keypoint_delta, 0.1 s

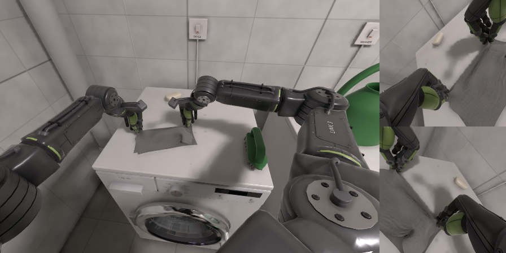R -12 438 514, 0 100 -3, -47 3 88, 0, tips 15 40 125, 22 51 126, 5 51 126, -13 47 121, -28 49 110. L -206 439 480, 0 100 -5, -17 -5 -98, 0, tips 15 -42 123, 23 -52 126, 4 -44 122, -13 -47 122, -28 -49 109. Camera 469, 0 66 75, 100 0 0

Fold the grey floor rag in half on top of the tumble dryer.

R500500501501501502501501502t504536481i496478490m500490495r500501501l500500500 L499500501498500503498500503t504471484i495523489m500502498r500500500l500500500
